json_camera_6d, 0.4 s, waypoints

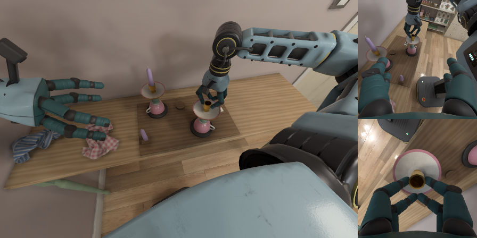R 121 -72 510, 0 56 83, -83 -46 32, 24, tips 18 -20 130, 19 20 131, -19 7 126, -19 -7 126. L -175 -24 283, 77 7 63, 44 66 -61, 112, tips 19 66 131, 19 -66 131, -19 -66 131, -19 66 131. Camera 569, 0 -56 -83
{"right": {"position": [0.121, -0.072, 0.510], "rotation": [-0.559, 0.684, -0.468, -0.829, -0.461, 0.316], "gripper": 0.024, "thumb": [0.018, -0.020, 0.130], "index": [0.019, 0.020, 0.131], "middle": [-0.019, 0.007, 0.126], "ring": [-0.019, -0.007, 0.126]}, "left": {"position": [-0.175, -0.024, 0.283], "rotation": [0.459, -0.747, -0.481, 0.435, 0.661, -0.611], "gripper": 0.112, "thumb": [0.019, 0.066, 0.131], "index": [0.019, -0.066, 0.131], "middle": [-0.019, -0.066, 0.131], "ring": [-0.019, 0.066, 0.131]}}

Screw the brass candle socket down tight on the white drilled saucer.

{"right": {"position": [0.129, -0.064, 0.505], "rotation": [-0.944, 0.272, -0.188, -0.331, -0.778, 0.534], "gripper": 0.010, "thumb": [0.018, -0.010, 0.127], "index": [0.019, 0.006, 0.126], "middle": [-0.019, 0.006, 0.127], "ring": [-0.019, -0.007, 0.127]}, "left": {"position": [-0.174, -0.024, 0.283], "rotation": [0.459, -0.746, -0.482, 0.435, 0.662, -0.610], "gripper": 0.112, "thumb": [0.019, 0.066, 0.131], "index": [0.019, -0.066, 0.131], "middle": [-0.019, -0.066, 0.131], "ring": [-0.019, 0.066, 0.131]}}
